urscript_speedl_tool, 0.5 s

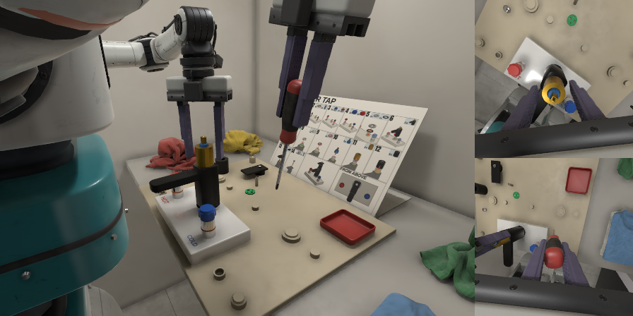R 85 79 389, -11 98 18, 52 21 -83, 29. L -79 194 534, 0 100 0, 97 0 -23, 62. Base. Camera 382, -1 36 93, 100 2 0

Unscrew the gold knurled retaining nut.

speedl(in_tool([0.000, 0.000, 0.000, 0.00, 0.00, 0.00]), a=5) # right
rq_move(254) # right
speedl(in_tool([0.001, 0.001, 0.000, 0.00, -0.01, 1.16]), a=5) # left
rq_move(132) # left
set_base([0.000, 0.000, 0.000])
